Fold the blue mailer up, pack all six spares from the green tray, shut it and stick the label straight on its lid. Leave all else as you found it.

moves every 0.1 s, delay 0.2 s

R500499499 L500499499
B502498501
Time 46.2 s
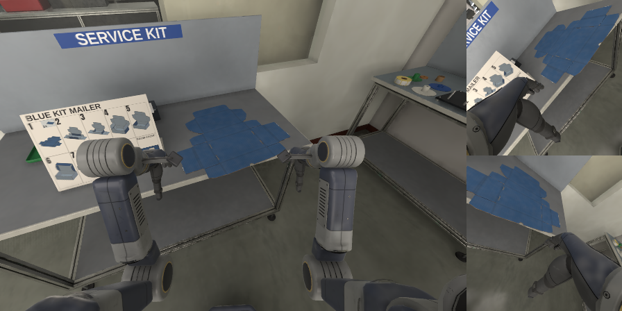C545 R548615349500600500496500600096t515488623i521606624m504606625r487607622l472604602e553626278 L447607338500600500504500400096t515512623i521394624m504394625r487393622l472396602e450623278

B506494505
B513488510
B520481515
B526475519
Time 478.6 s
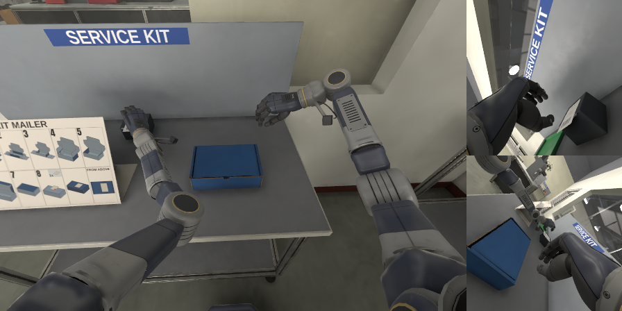C545 R526592386461588528408464486008t515535624i521558625m504558625r488559621l472561609e581583308 L398609416438548562508583444037t515479624i521428626m504427625r487427621l472425609e468597301

R500519498e499518501 L500518499e498518502
R500518499e498517502 L500517499e498518502
R500519499e498518502 L499518498e498518502
R499516499e498516502 L499517498e499517502
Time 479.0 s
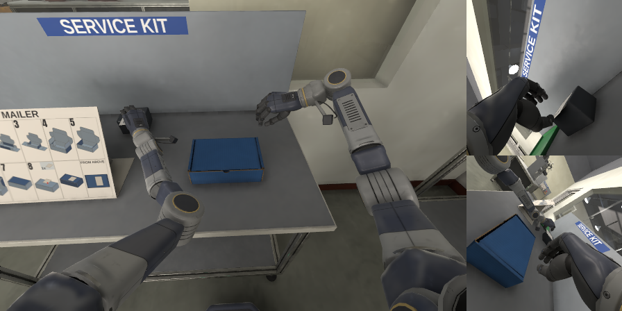C545 R526591386461588528408464486008t515535624i521558625m504558625r488559621l472561609e581583309 L398609416438548562508583444037t515479624i521428626m504427625r487427621l472425609e468597301

R499510498e499513503 L500511499e500515502
L500503499e500507502
Le499500502
hold
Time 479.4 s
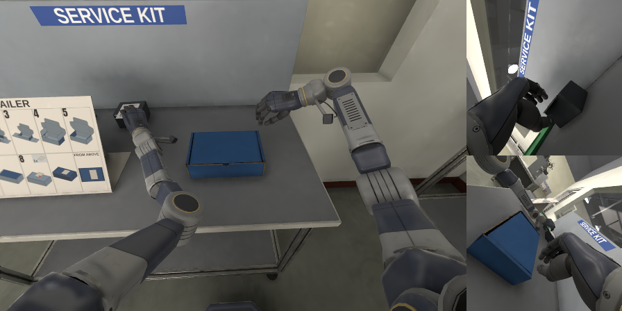C545 R526590386461588528408464487008t515535624i521558625m504558625r488559621l472561609e581582309 L397607416438548562508583444037t515479624i521428626m504427625r487427621l472425609e468596301

hold
hold
L497500501t500499500m500501500
L494499505t499500500i500501500r500502500l500502500
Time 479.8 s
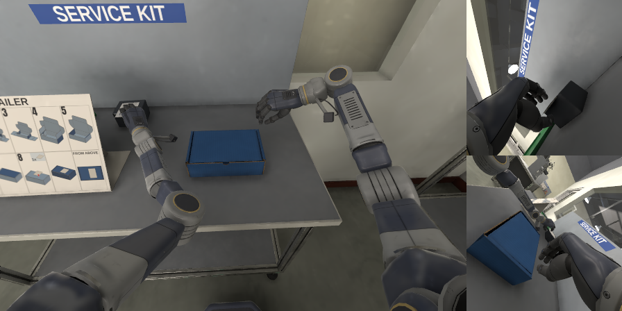C545 R526589386461588528408464486008t515535624i521558625m504558625r488559621l472561609e582582309 L398607416438548562508583444037t515479624i521428626m504427625r487427621l472425609e469596301

L491499509t500496499i500503499m500502499
L488500511t500497500i500502500m500503500r500502500l500502500
L487500512t500497500i500502500m500501500
L488499511m500502500r500501500l500501500
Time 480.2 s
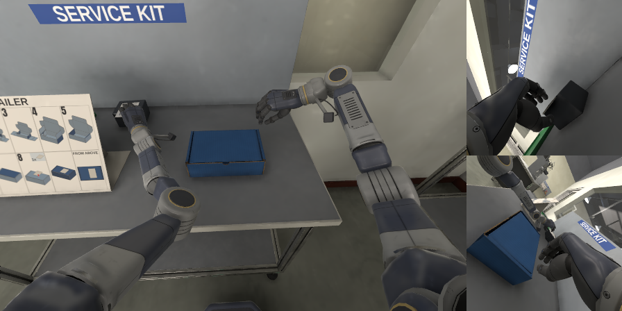C545 R526589386461588528408464487008t515535624i521558625m504558625r488559621l472561609e581582309 L395607418438548562508583444035t515478624i521429625m504428625r487429621l472426609e465594304

L491498508t500498500i500502500
L494498504t500500501i501500500m500501500
Lt500501500
R500500499 Lt500501500i500499500
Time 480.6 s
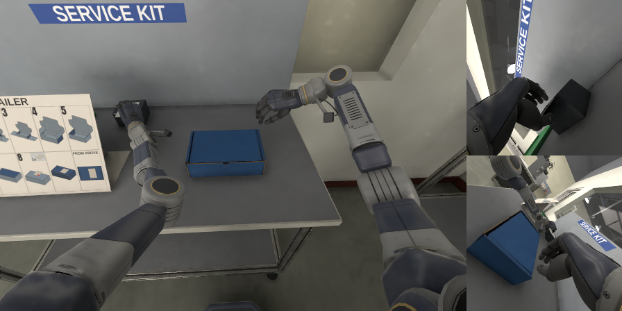C545 R526589386461588528408464487008t515535624i521558625m504558625r488559621l472561609e582582309 L391607424438548562508583444029t515475624i521431625m504431625r487430621l472428609e458590308

Lt500495500i500504500m500504500r500504500l500504500
Lt500495500m500505500r500505500l500505500
Lt500495500i500505500m500505500r500505500l500505500
Lt500495500i500505500m500505500r500505500l500505500
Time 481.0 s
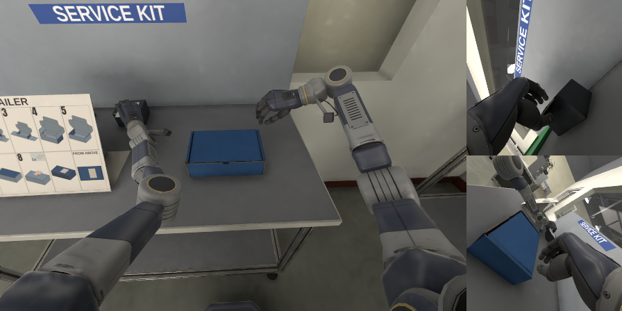C545 R526590386461588528408464487008t515535624i521558625m504558625r488559621l472561609e581582309 L390606424438548562508583444028t515475624i521431625m504432625r487431621l472429609e456589308

Li500505500m500505500r500505500l500505500
Lt500496500i500505500m500505500r500505500l500505500
Lt500495500i500505500m500505500r500505500l500505500
Lt500495500i500505500m500505500r500505500l500505500
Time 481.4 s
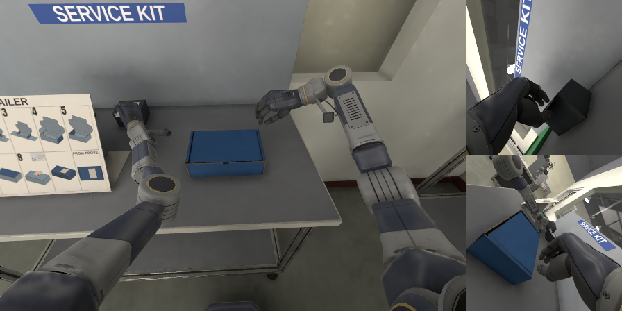C545 R526589386461588528408464487008t515535624i521558625m504558625r488559621l472561609e581582309 L390607424438548562508583444015t515468625i521438625m504438625r487438621l472436609e456589308

Lt500495500i500502500m500505500r500505500l500505500
Lt500495500i500500499m500505500r500505500l501505500
L499500499t500495500m500505500r500505500l501505500
L499500499t500497500i499502500m500501500r500505500l500505500
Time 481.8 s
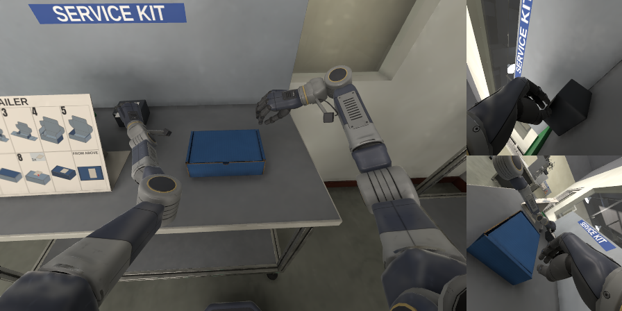C545 R526589386461588528408464487008t515535624i521558625m504558625r488559621l472561609e581582309 L390606424438548562508583444005t515463625i522442626m504445625r487444622l472442609e456589308

Lt501494498i499506499m500501499
Lt501491496i499509498m500502498
Lt501488495i500509497m500503498
Lt501490496m500504498
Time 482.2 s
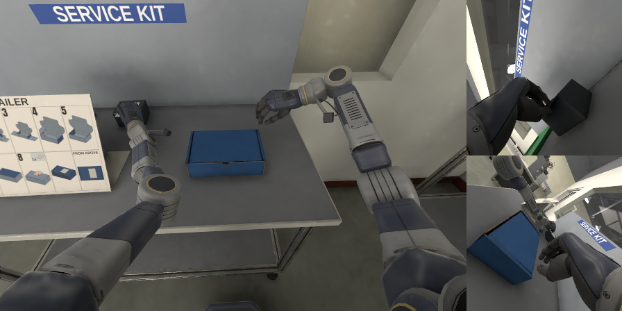C545 R526590386461588528408464487008t515535624i521558625m504558625r488559621l472561609e581582309 L390606424438547562507583444001t515460625i521442626m504447626r487450622l472448609e456589309

hold
Lt500492497
hold
hold
